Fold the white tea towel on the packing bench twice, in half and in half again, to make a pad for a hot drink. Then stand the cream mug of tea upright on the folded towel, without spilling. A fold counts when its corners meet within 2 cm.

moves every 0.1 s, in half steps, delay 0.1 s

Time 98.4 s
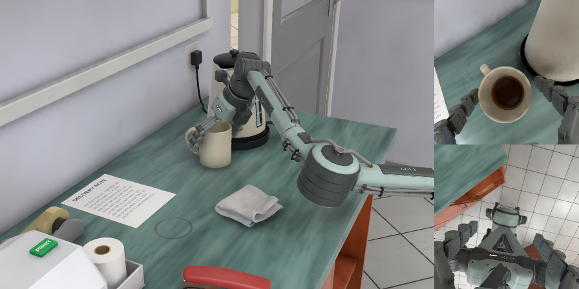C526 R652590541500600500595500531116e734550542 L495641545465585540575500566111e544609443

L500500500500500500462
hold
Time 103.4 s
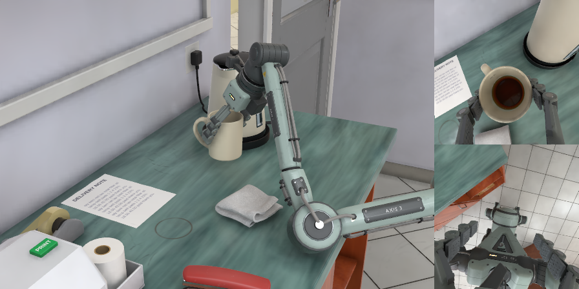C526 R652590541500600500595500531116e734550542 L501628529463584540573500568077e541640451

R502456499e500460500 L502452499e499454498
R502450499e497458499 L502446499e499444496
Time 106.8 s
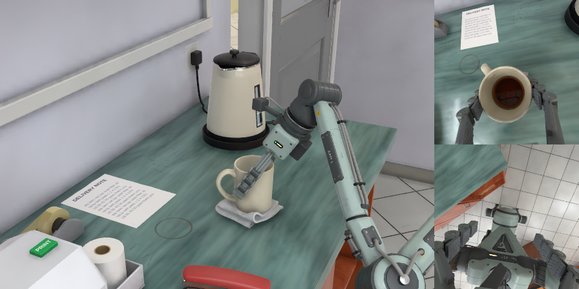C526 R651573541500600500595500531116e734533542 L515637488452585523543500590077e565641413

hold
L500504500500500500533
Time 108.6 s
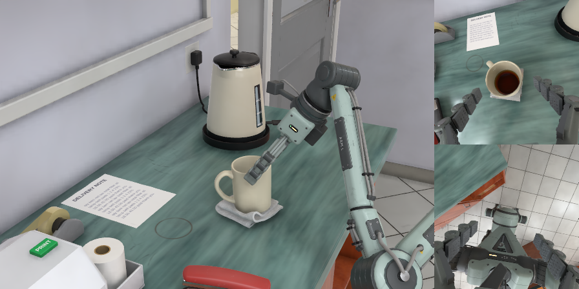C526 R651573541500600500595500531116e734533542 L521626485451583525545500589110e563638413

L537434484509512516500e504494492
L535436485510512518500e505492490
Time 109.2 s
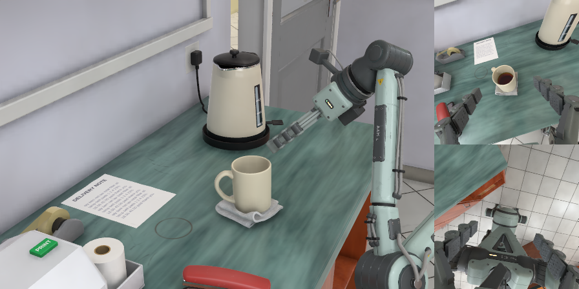C526 R651573541500600500595500531116e734533542 L532608480442571539555500583110e564636411

hold
hold
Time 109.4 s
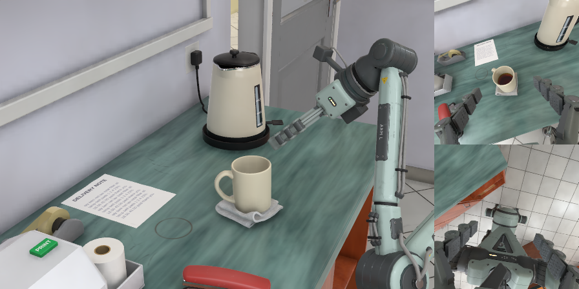C526 R652573541500600500595500531116e734533542 L532607480441571540556500583110e564635411

hold
hold
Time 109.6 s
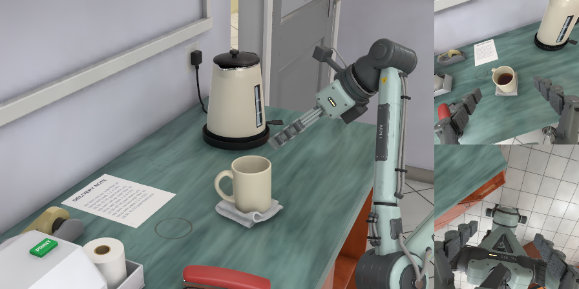C526 R651573541500600500595500531116e734533542 L532607480441571540556500583110e564635411

hold
hold
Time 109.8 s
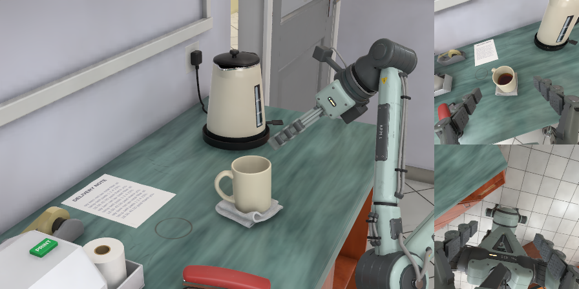C526 R651573541500600500595500531116e734533542 L532607480441571540556500583110e564635411

hold
hold
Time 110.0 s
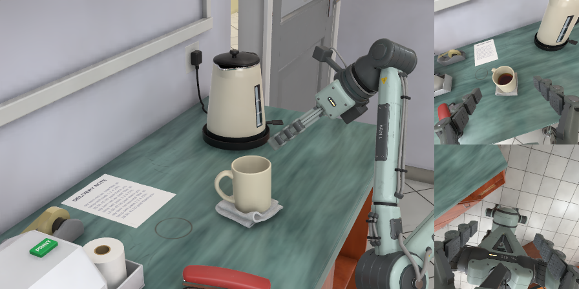C526 R651573541500600500595500531116e734533542 L532607480441571540556500583110e564635411

hold
hold
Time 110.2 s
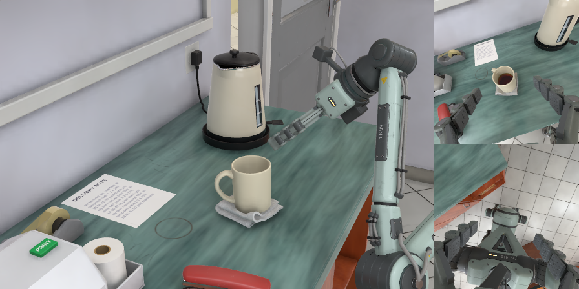C526 R651573541500600500595500531116e734533542 L532607480441571540556500583110e564636411

hold
hold
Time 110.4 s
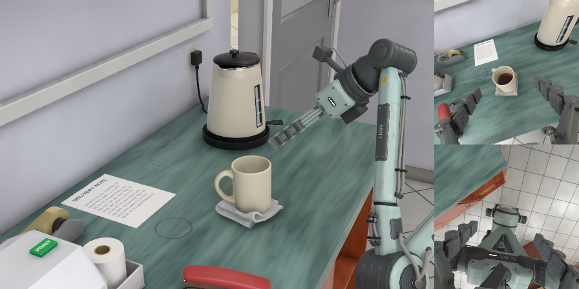C526 R651573541500600500595500531116e734533542 L532607480441571540556500583110e564636411

hold
hold
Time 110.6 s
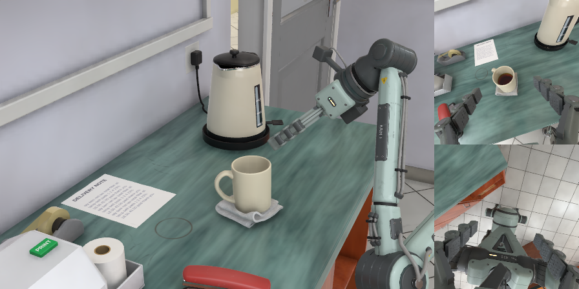C526 R651573541500600500595500531116e734533542 L532607480441571540556500583110e564636411

hold
hold
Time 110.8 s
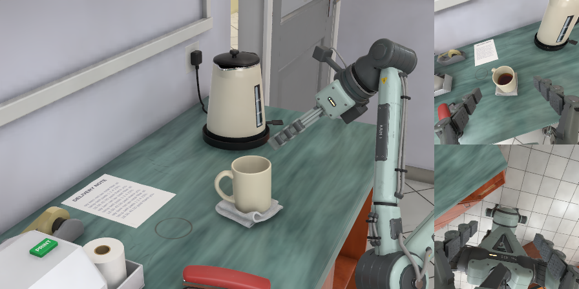C526 R651573541500600500595500531116e734533542 L532607480441571540556500583110e564636411

done
